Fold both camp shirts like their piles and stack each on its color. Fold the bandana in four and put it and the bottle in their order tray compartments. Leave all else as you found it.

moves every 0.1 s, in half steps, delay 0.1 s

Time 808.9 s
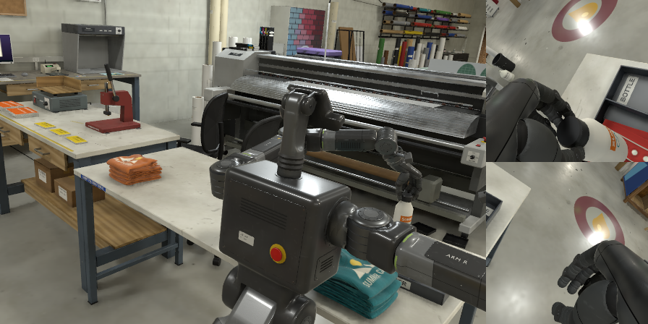C518 R686636492500600500579500561019t515530624i521564625m504564626r487564622l472566609e633610409 L649634586500600499403500476029t515477624i522431625m504435625r487439622l473438609e550595602

L531504445499508499500
L531504445499508499500
L534504448500508500500
L534500448501508499500e538496452
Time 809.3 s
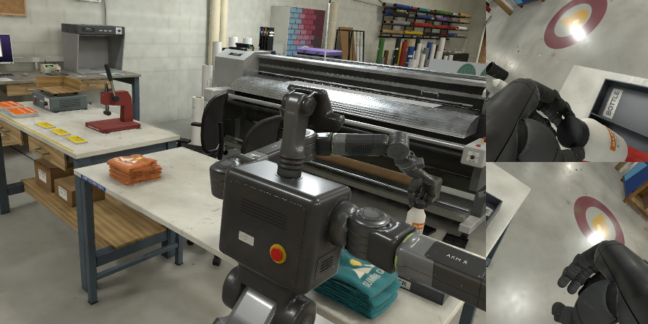C518 R686636492500600500579500561019t515530624i521564625m504564626r487564622l472566609e633610409 L656635575500600499402499481029t515477624i522431625m504435625r487439622l473438609e557596595

L531500445501510499500
L530500443501510499500
L530500443499508499500
L528500445499508499500
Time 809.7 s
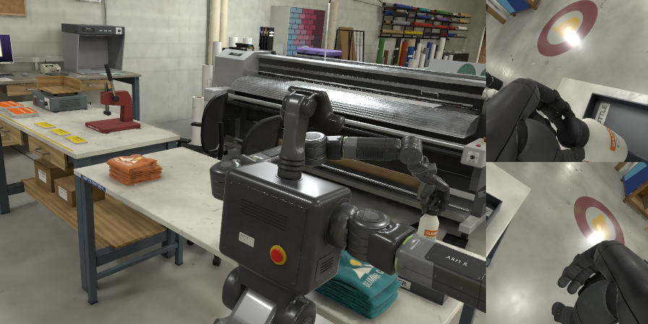C518 R686635492500600500579500561019t515530624i521564625m504564626r487564622l472566609e633611409 L663636565500600499401500487029t515477624i522431625m504435625r487439622l473438609e563596586

L526500449500506500500
L520498460500506500500
L514500471
hold
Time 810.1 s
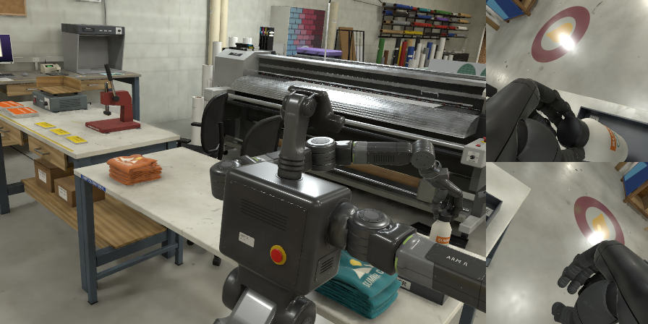C518 R686636492500600500579500561019t515530624i521564625m504564626r487564622l472566609e633611409 L667636556499600499400499491029t515477624i522431625m504435625r487439622l473438609e568597578

L499498496t502475493i498519494m501506498
hold
hold
hold
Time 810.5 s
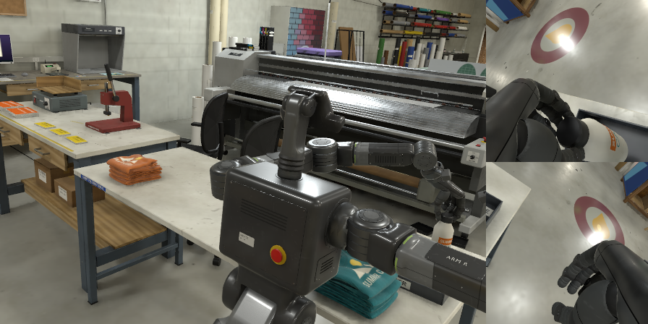C518 R686636492500600500579500561019t515530624i521564625m504564626r487564622l472566609e633611409 L668637556500600499400500491029t515477624i521431625m504435626r487439622l473438609e568597577

hold
L499502499500502500500
L501508499
L504518496
L506524495
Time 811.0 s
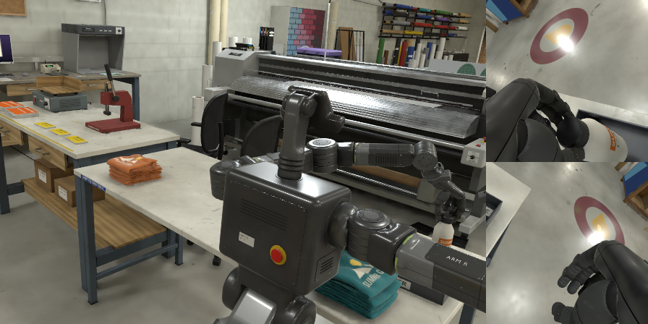C518 R686636492500600500579500561019t515530624i521564625m504564626r487564622l472566609e633611409 L668638556500600499400499492029t515477624i521431625m504435626r487439622l473438609e569599577

L505528493501500499500
L502530496
L500530497e503512492
L499530501e505510493
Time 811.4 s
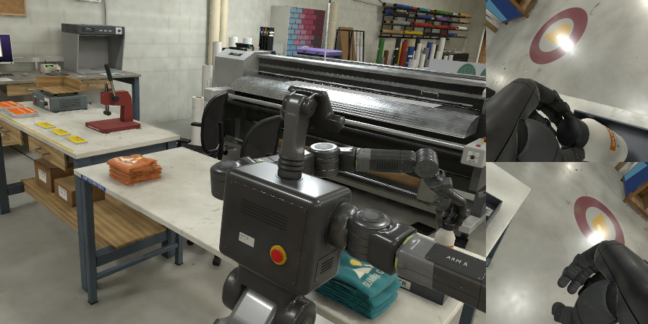C518 R686636492500600500579500561019t515530624i521564625m504564626r487564622l472566609e633610409 L670644554500600499400500492029t515477624i521431625m504435626r487439622l473438609e569602576

L497530500
L496534501
L499524501
L497516503
